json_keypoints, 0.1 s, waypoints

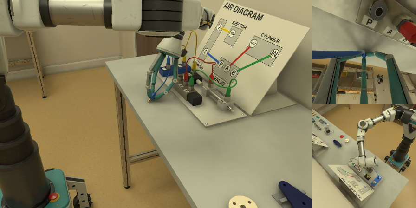R 491 -134 20, -45 -17 -88, -10 -97 24, 13, tips 0 -12 199, 11 7 200, -12 7 199. Base. Camera 162 -897 494, 35 78 -52, 91 -41 0
{"arm": {"points": [544.5, -112.7, 125.0, 492.2, -117.6, 15.9, 489.0, -149.4, 23.9], "thumb": [0.0, -12.1, 199.4], "index": [10.7, 7.2, 200.0], "middle": [-11.8, 6.8, 199.3]}, "base": [0.0, 0.0, 0.000]}

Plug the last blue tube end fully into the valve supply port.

{"arm": {"points": [545.0, -113.0, 145.9, 492.1, -124.2, 38.4, 490.1, -143.5, 43.2], "thumb": [0.0, -2.6, 195.4], "index": [-1.8, -1.9, 193.8], "middle": [-0.3, 0.3, 194.2]}, "base": [-0.2, -0.1, 0.000]}
